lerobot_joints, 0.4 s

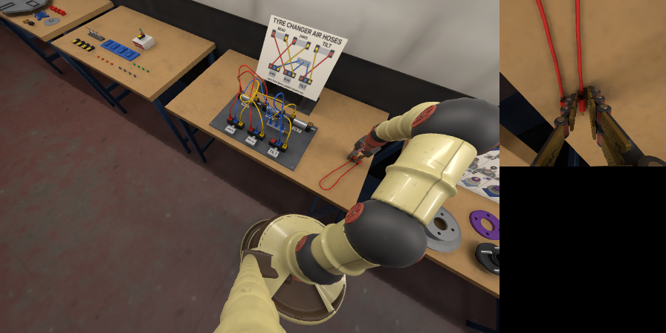R joints 27 19 41 84 -7 27 28, 568 -296 23, 12 -13 -98, 75 66 1, 18. Torso joints 246. Base. Camera 37 200 855, 41 8 -91, 18 -98 0
{"j1.pos": 27.4, "j2.pos": 18.5, "j3.pos": 40.9, "j4.pos": 84.2, "j5.pos": -7.4, "j6.pos": 26.8, "j7.pos": 27.7, "grip.pos": 13, "t1.pos": 245.9, "forward.pos": 0.0, "left.pos": 0.0, "turn_left.pos": 0.0}

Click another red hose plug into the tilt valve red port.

{"j1.pos": 27.3, "j2.pos": 18.6, "j3.pos": 41.0, "j4.pos": 84.2, "j5.pos": -7.9, "j6.pos": 26.7, "j7.pos": 28.2, "grip.pos": 0, "t1.pos": 245.8, "forward.pos": 0.2, "left.pos": -0.1, "turn_left.pos": 0.0}
